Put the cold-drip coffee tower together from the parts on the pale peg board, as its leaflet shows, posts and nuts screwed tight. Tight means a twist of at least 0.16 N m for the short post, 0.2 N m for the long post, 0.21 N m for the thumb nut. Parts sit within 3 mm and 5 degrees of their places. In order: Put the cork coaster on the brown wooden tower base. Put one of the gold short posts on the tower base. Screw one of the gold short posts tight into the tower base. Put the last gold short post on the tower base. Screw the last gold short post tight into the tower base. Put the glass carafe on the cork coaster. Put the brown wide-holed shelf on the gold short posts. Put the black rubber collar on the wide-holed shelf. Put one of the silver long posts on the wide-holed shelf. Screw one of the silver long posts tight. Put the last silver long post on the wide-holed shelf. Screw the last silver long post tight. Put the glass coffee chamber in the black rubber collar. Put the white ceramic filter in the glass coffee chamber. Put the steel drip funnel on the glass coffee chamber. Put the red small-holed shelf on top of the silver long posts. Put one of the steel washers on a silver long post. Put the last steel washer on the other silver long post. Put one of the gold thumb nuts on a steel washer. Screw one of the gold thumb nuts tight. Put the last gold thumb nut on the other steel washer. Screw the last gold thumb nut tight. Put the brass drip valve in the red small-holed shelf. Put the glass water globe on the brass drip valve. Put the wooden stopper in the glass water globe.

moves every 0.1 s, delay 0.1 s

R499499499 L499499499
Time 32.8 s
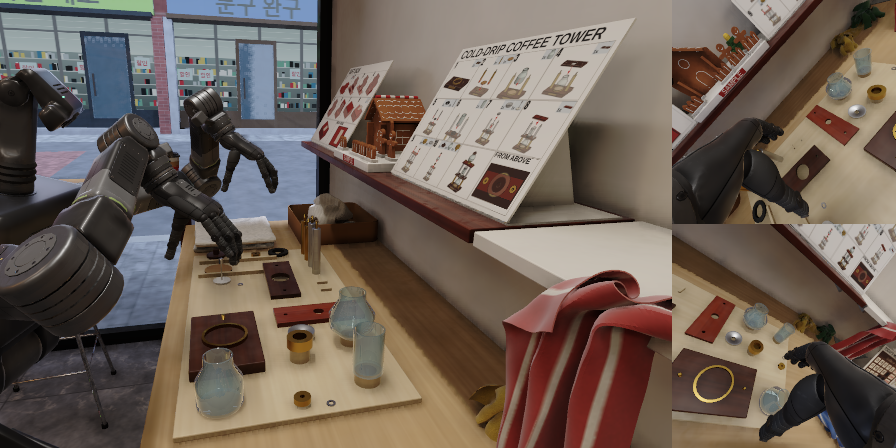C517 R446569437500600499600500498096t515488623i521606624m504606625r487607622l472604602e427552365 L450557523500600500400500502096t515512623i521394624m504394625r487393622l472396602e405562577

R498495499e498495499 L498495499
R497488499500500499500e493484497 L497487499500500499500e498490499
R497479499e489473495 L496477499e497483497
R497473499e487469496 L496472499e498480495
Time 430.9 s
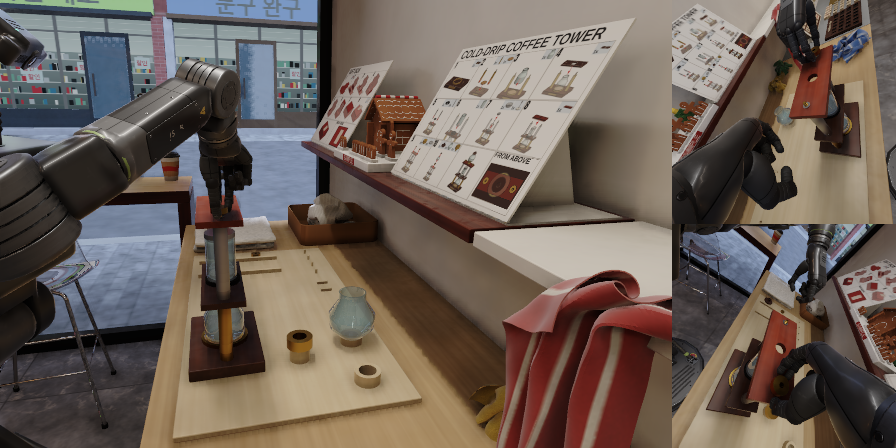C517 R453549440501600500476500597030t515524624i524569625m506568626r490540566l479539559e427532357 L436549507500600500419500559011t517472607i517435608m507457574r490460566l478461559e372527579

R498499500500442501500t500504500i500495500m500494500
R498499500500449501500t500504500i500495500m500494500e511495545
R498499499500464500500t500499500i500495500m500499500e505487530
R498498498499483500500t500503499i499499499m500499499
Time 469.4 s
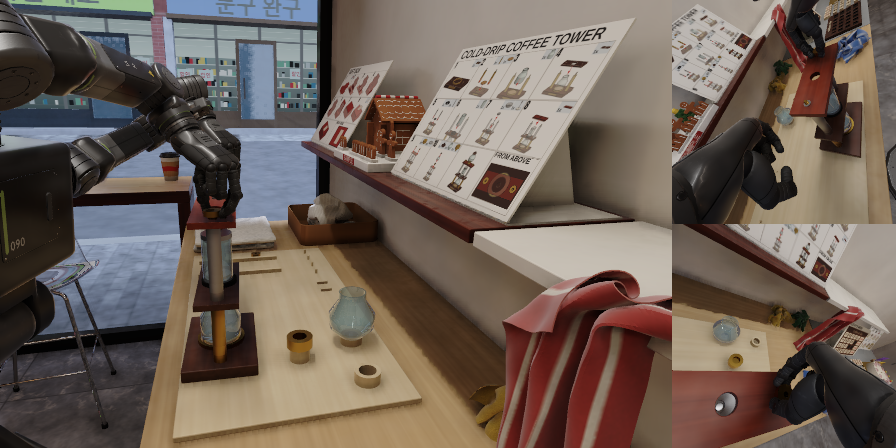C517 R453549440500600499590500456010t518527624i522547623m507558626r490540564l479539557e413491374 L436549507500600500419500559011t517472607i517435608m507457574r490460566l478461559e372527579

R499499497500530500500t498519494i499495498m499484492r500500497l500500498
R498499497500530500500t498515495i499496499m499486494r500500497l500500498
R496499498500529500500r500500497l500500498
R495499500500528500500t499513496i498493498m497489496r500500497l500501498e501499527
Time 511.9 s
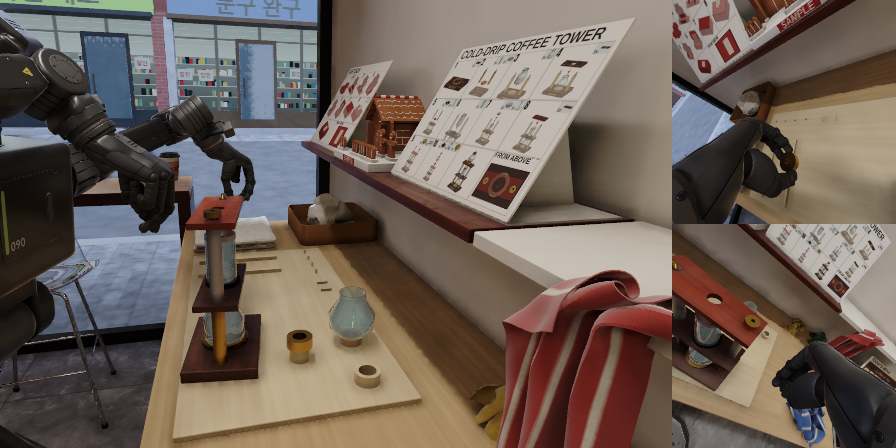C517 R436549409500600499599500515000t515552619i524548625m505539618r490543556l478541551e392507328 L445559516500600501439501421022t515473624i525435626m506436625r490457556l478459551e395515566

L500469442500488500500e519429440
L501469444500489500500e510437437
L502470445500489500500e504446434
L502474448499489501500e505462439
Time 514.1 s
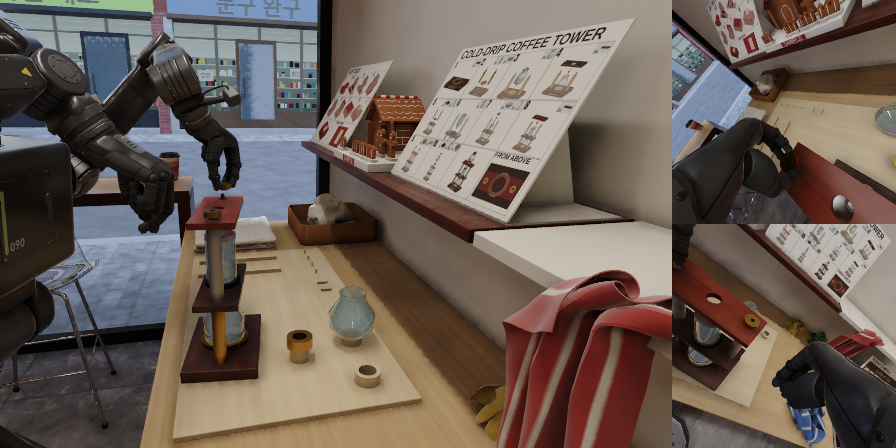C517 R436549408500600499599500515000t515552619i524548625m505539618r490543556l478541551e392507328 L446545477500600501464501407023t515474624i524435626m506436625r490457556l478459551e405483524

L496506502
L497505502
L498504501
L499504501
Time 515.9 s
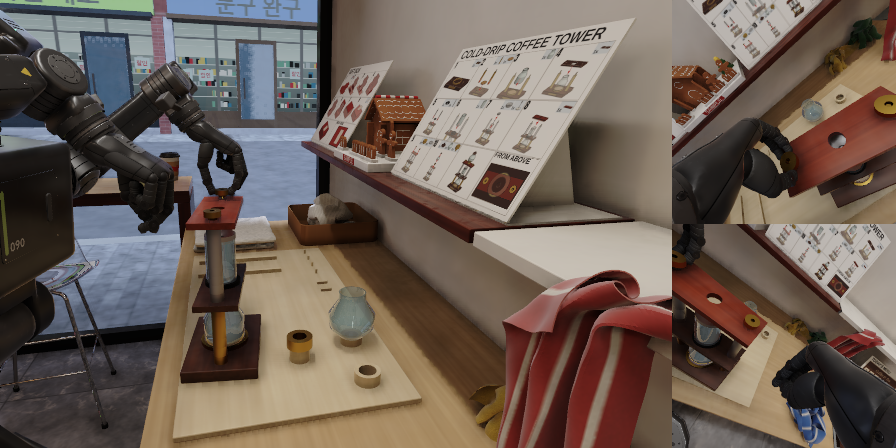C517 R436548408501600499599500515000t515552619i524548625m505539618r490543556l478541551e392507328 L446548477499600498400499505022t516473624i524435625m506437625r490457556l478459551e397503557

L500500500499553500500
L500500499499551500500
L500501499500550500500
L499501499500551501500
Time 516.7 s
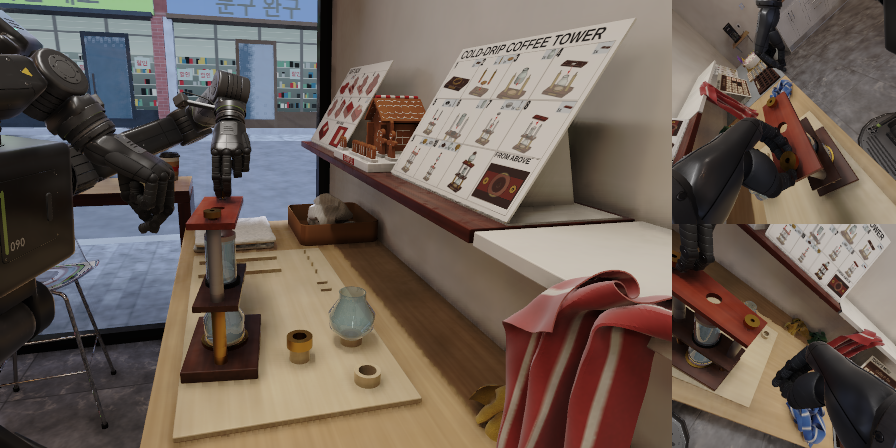C517 R436549408500600499599500515000t515552619i524548625m505539618r490543556l478541551e392507328 L446548477499600501502499600022t515472624i523434626m506436625r490457556l478459551e409522558

L497501500500561502500e537506460
L497501500501560501500
L497500500501546501500t502491498i499510497m501504499
L497500501501530501500e514499477
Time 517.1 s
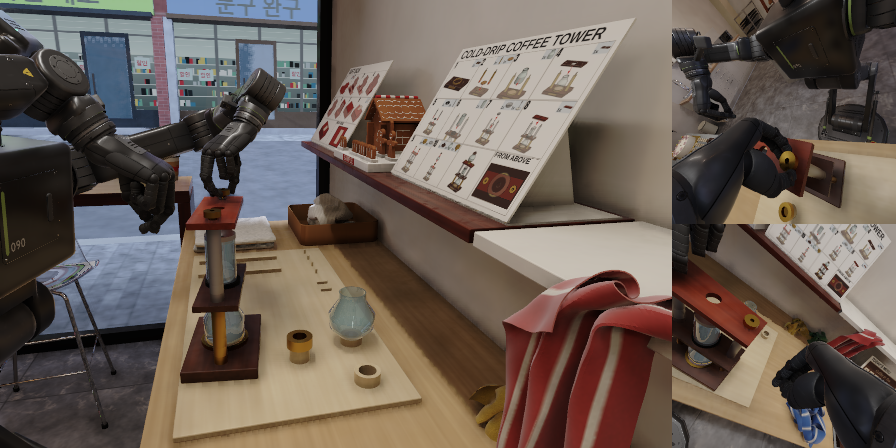C517 R436549408500600499599500515000t515552619i524548625m505539618r490543556l478541551e392507328 L446548476500600502577499564022t514473624i523435626m506436624r490457556l478459551e423525542

L497500502501514501500
L498500502501505500500
hold
Lt502488498i499507498
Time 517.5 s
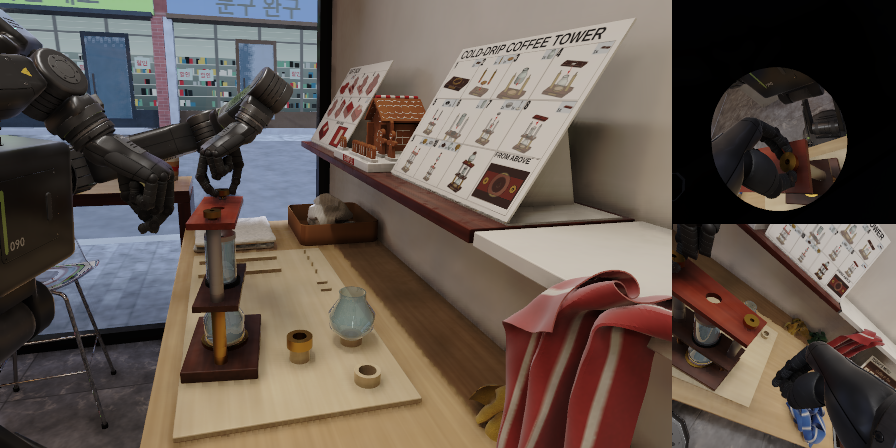C517 R436549408500600499599500515000t515552619i524548625m505539618r490543556l478541551e392506328 L446548476500600502588499548022t514474624i524436625m506437625r490457556l478459551e424524539

Lt502491498i499506498m500502499
L498501503499493500500t501496500i500502500m500501500
R499499501 L498501504498483500500t500501500i500499500m500499500
L498501504498468500500t500501500
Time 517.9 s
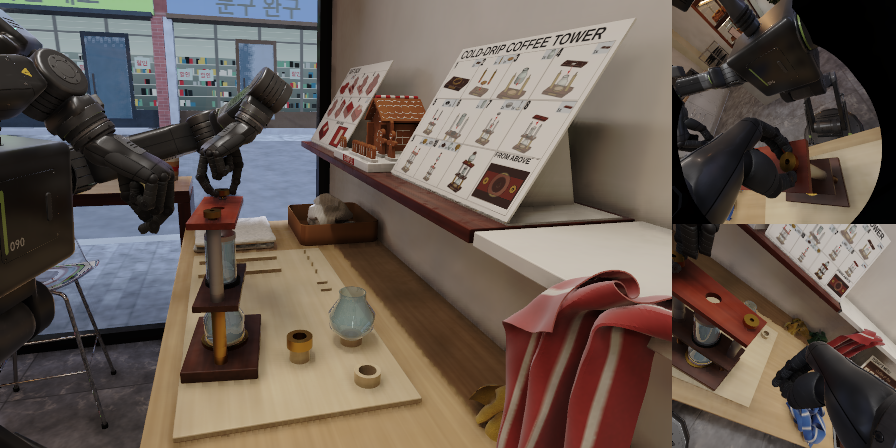C517 R436549408500600499599500515000t515552619i524548625m505539618r490543556l478541551e392506328 L445548476500600500582500557024t513475625i524435625m506436625r490457556l478459551e422524543

L498500503499454500500t501502500i500498500m500498500e473498536
L499499502500447500500t501502500i500497500m500498500
L499499501500445500500t501505500i500494500m500495500r500501501l500500501
L500499500499445500500t501503500m500494500r500502504l500500503e466492530
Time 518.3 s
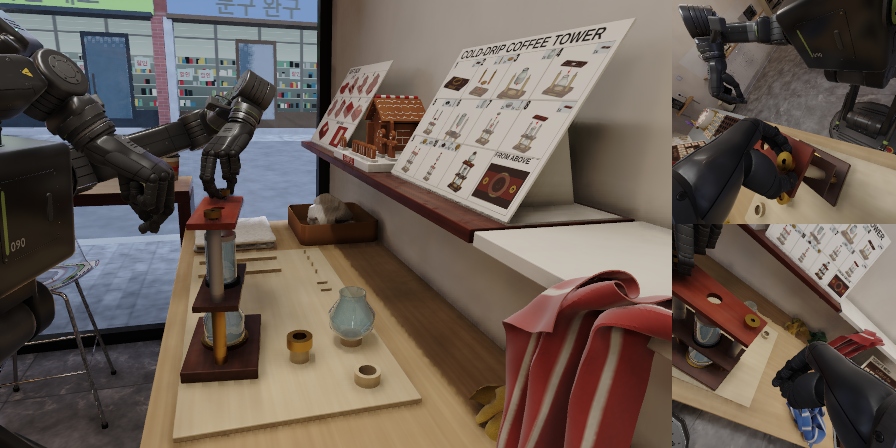C517 R436549408501600499599500515000t515552619i524548625m505539618r490543556l478541551e392507328 L445549477500600501525499597031t514478625i524431625m506431625r490457556l478459551e411524557

L500499500499445500500i500496500m500494500r500501503l500501503
L499498499499446500500m500498500r500501506l501502505
L498499499499447500500r500501505l500501503
L499498499499449499500r500500504l500500503e483478502
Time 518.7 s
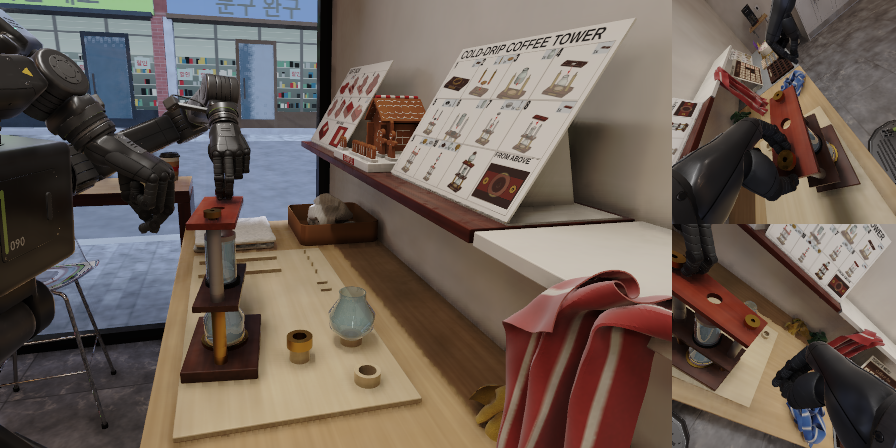C517 R436549408500600499599500515000t515552619i524548625m505539618r490543556l478541551e392506328 L445549477500600500448500586037t515479625i524427625m506427625r490459562l478460556e399518565

L500498499500449499500r500500502l500500502
L500498499500448500500r500500502
L499499499500446500500e505465476
L499499500500447500500l501500501
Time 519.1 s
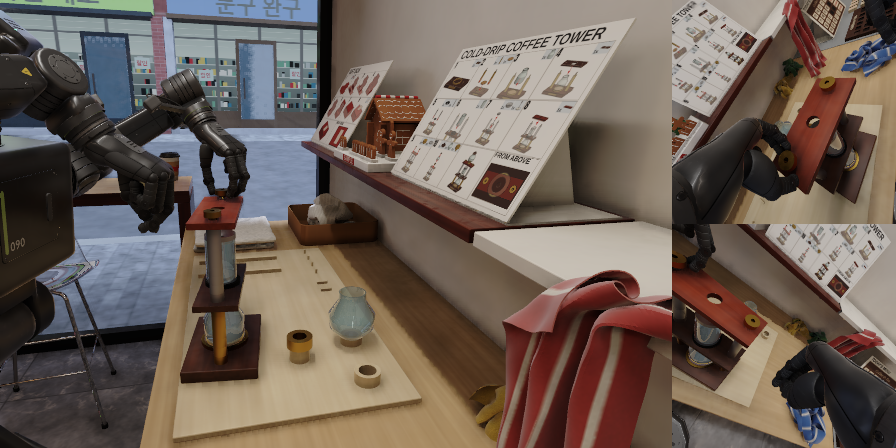C517 R436549408500600499599500515000t515552619i524548625m505539618r490543556l478541551e392507328 L446549477500600500404500527037t515479625i524427625m506427625r490459565l478460558e398506559

L500499500501446500500t500498500i500501500m500501500l501501501e512460458
L500499500501445500500t500494500i500505500m500505500
L499499500501446500500
L499499500501446500500t500495500i500505500m500505500e513474449
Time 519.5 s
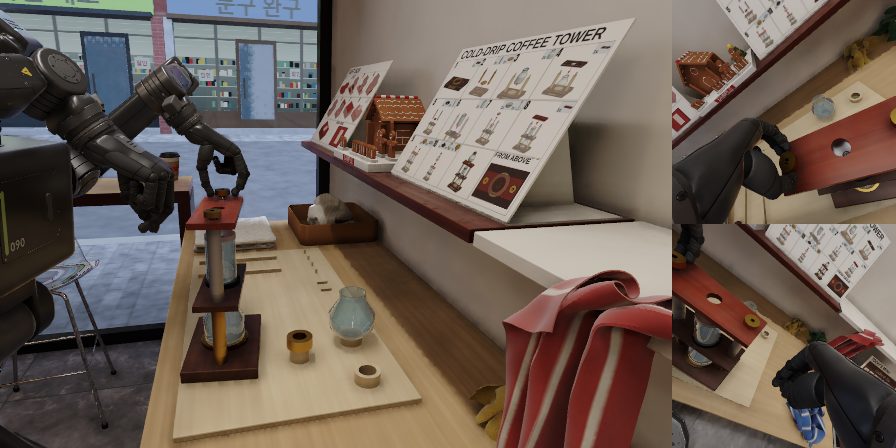C517 R436549408500600499599500515000t515552619i524548625m505539618r490543556l478541551e392507328 L446549477501600500413500450029t515475625i524431625m506431625r490459566l479461559e403492541

L499499500501447500500t501500500i500505500m500505500e509477450
L499499500500456500500t501500500i500505500m500505500e502479457
L499499500500469501500i500505500m500505500
L499499501500489501500i499500500m500502500
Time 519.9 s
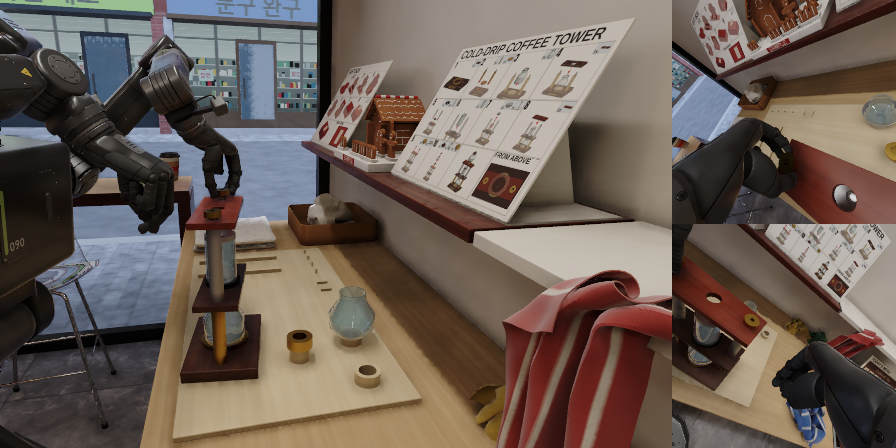C517 R436549408500600499599500515000t515552619i524548625m505539618r490543556l478541551e392506328 L446549477501600501459501409026t515476625i524436626m506436626r490459566l479461559e405483524

L499500501500507501500t501493499i499502499m500502499e497499503
L499500501500529501500t501489498i499504499m500504498r500500498l500499498
L499500500500548500500t500486497i500506499m500505498r500500497l501500497
L499500501500558500500l501500497
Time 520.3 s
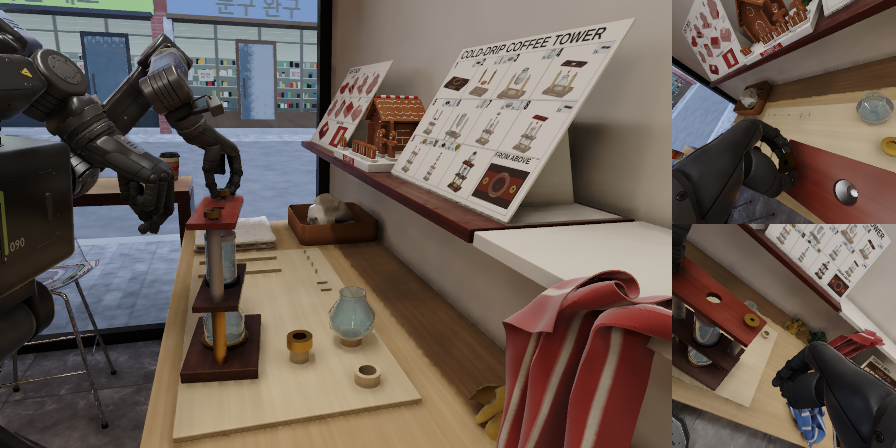C517 R436549408500600499599500515000t515552619i524548625m505539618r490543556l478541551e392507328 L446549477500600501429501430023t516474625i524436626m506436625r490459564l479461557e403486533

L499500501500560500500i499506498r500500497l501500498
L499500501500559500500t500489497r500500497l500500498
L499500501500558500500l500500498
L499500501500556500500t499489497r500500497l500500498e488541541
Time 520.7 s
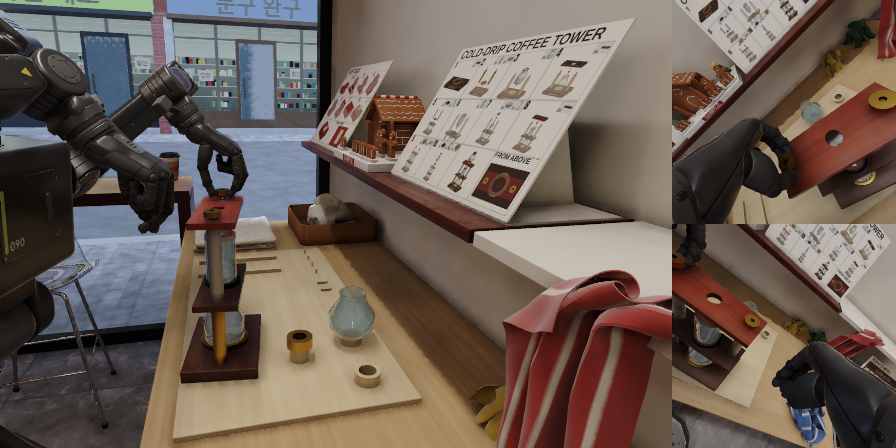C517 R436549408500600499599500515000t515552619i524548625m505539618r490543556l478541551e392507328 L446549477501600501400500509023t516474624i524436626m507436625r490460560l479461555e398501555

L499499501499553500500
L499499500499551501500r500499497l500499498
L499500500500550501500e507533512
L499500500500550501500
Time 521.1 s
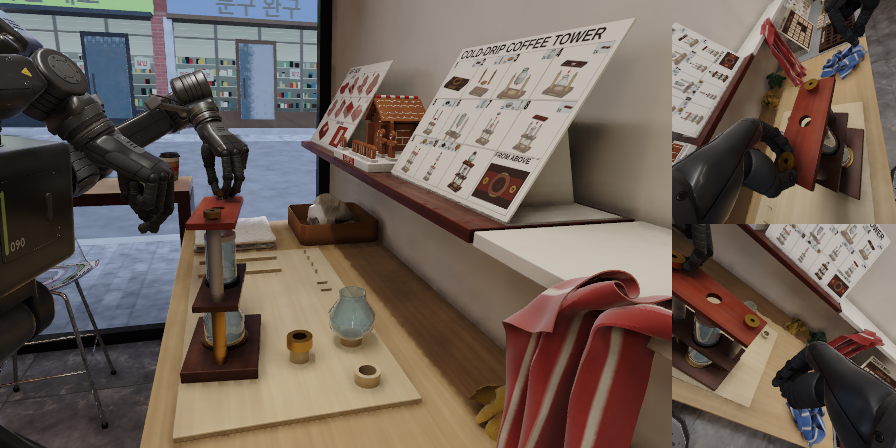C517 R436549408501600499599500515000t515552619i524548625m505539618r490543556l478541551e392507328 L446549476501600501434500576023t515473624i524435626m507435626r491459557l479460552e398516564

L499500501499552501500m499507497r499499499l500499499
L498500501499553501500
L498500501500556501500
L498500501501560501500t499491498i499508498r500499499l500499499e535507470
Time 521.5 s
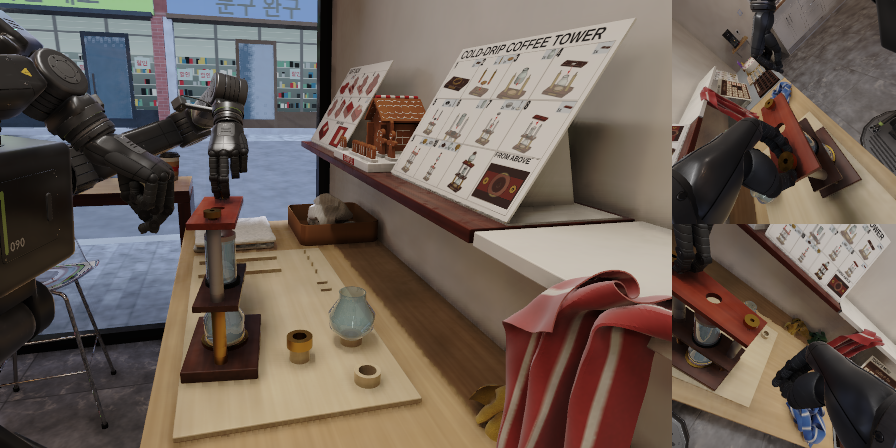C517 R436549408501600499599500515000t515552619i524548625m505539618r490543556l478541551e392507328 L446549477502600500507500600023t515473624i524435626m505435625r490458557l478459551e408524560

L498500501501561502500
L498500501501561502500
L498499501500550501500e529502462
L498499501500534501500
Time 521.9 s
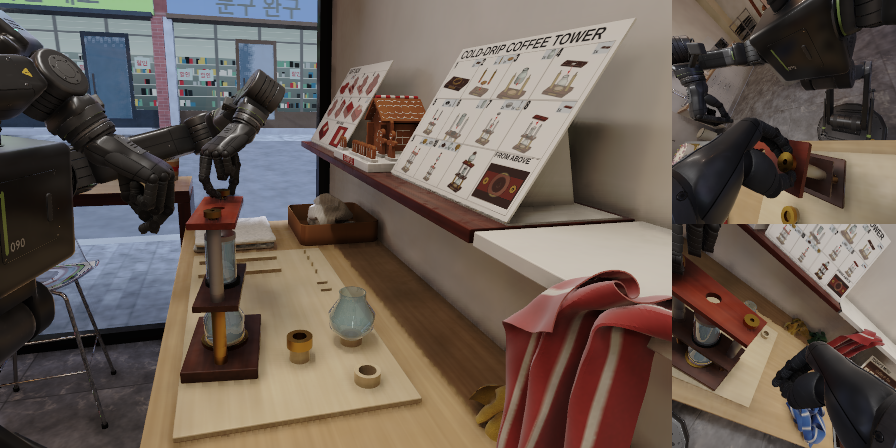C517 R436549408500600499599500515000t515552619i524548625m505539618r490543556l478541551e392507328 L445549476500600499578500562022t513474624i524436625m505436625r490457556l478458551e421526544

L498499502501518500500
L499499502501507500500t502489498i499505499m501506498
hold
hold
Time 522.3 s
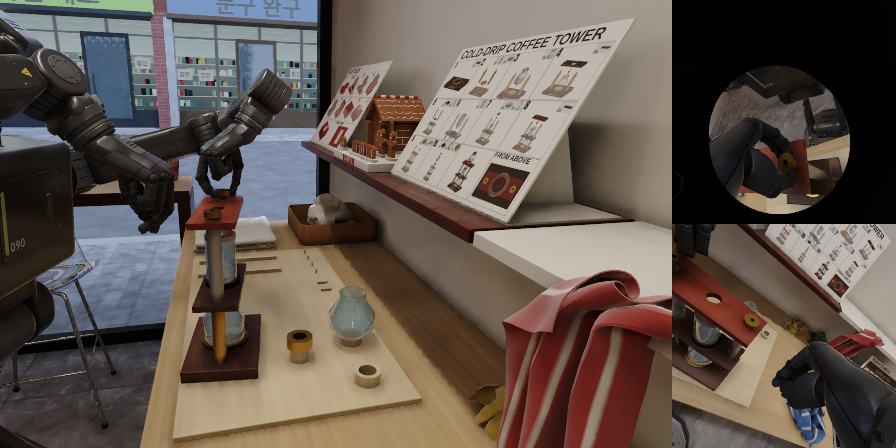C517 R436549408500600499599500515000t515552619i524548625m505539618r490543556l478541551e392507328 L445549477500600499588500548023t513474624i524436626m506436625r490457556l478458551e424526541

L499499501500498500500
L498499501500492500500t501495499i500503499m500503499
L498499501500482500500t499500500i500500499m499500500
L499499501500464500500t500501500i500499500m500499500e482497527
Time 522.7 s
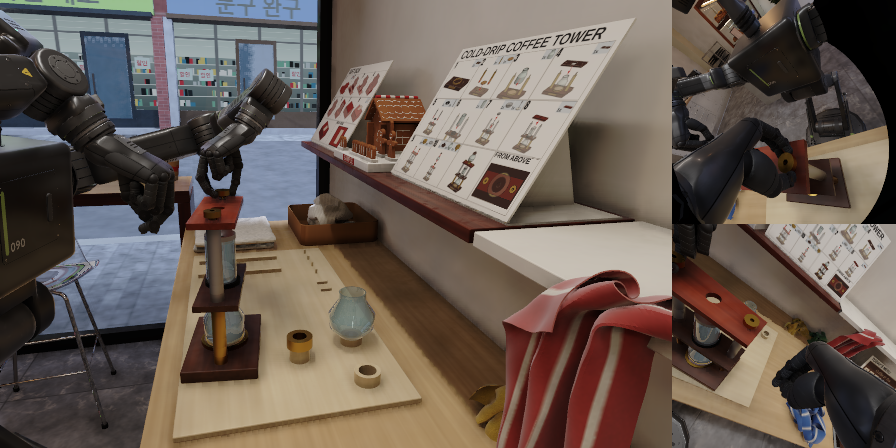C517 R436549408500600499599500515000t515552619i524548625m505539618r490543556l478541551e392507328 L445549477500600500581500559024t512475625i524437625m506435625r490457556l478458551e422526543

L499499501500449500500t501501500i500498500m500498500
L499499501500441500500t501502500i500497501m500498500e464495541
L499499501499439499500t501503500i500497500m500497500
L499499500499441499500t501505500i499493500m500494499r500502503l500501501e463489530
